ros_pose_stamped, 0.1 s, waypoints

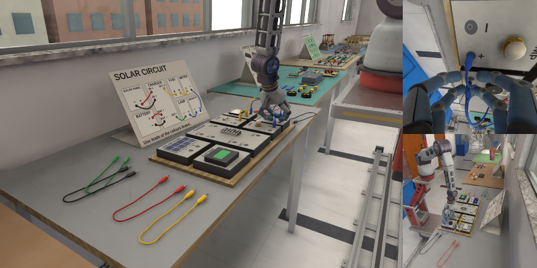R 479 -336 67, -13 -41 -90, 99 0 -14, 22, tips 18 -20 130, 18 18 128, -18 6 143, -18 -15 146. Base. Camera 128 772 451, 51 -78 -37, -84 -54 -1
pose: {position: {x: 0.4791, y: -0.3356, z: 0.0669}, orientation: {x: 0.677, y: 0.702, z: -0.197, w: 0.099}}
gripper: {position: 0.0220}
thumb: {thumb_x: 0.0184, thumb_y: -0.0198, thumb_z: 0.1305}
index: {index_x: 0.0184, index_y: 0.0182, index_z: 0.1279}
middle: {middle_x: -0.0184, middle_y: 0.0065, middle_z: 0.1429}
ring: {ring_x: -0.0184, ring_y: -0.0155, ring_z: 0.1464}
base: {forward: 0.0000, left: 0.0000, turn_left: 0.000}

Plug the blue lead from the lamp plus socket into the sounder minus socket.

pose: {position: {x: 0.4797, y: -0.3364, z: 0.0606}, orientation: {x: 0.677, y: 0.705, z: -0.191, w: 0.095}}
gripper: {position: 0.0215}
thumb: {thumb_x: 0.0184, thumb_y: -0.0205, thumb_z: 0.1303}
index: {index_x: 0.0184, index_y: 0.0174, index_z: 0.1279}
middle: {middle_x: -0.0184, middle_y: -0.0051, middle_z: 0.1374}
ring: {ring_x: -0.0184, ring_y: -0.0028, ring_z: 0.1415}
base: {forward: 0.0000, left: -0.0007, turn_left: 0.000}
